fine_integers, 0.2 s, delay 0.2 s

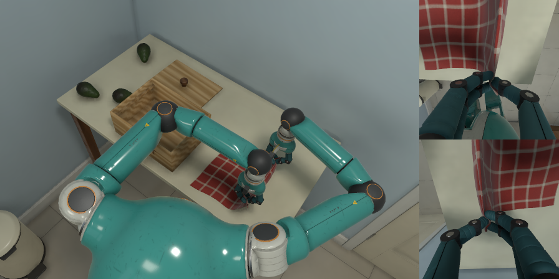R 466 -264 120, 0 0 -100, 41 91 0, 0, tips 0 -10 143, 12 0 146, -12 3 144. L 290 -184 122, 0 0 -100, -41 -91 0, 0, tips 0 12 144, 12 0 145, -12 -1 145. Base. Camera -208 -106 1135, 57 7 -82, 21 -98 6
46590,-26408,12023,-6592,-30665,-4,0,0,-959,14338,1151,25,14560,-1152,318,14384,28961,-18429,12200,30692,-6617,57,0,0,1174,14377,1152,-30,14532,-1152,-55,14510,0,0,0

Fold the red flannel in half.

48288,-22683,12788,-6596,-30675,-5,0,0,538,13595,1151,-1429,13814,-1152,-538,13946,30502,-14711,13057,30720,-6635,9,0,0,-500,13566,1152,1417,13771,-1152,1222,13819,-6,2,0
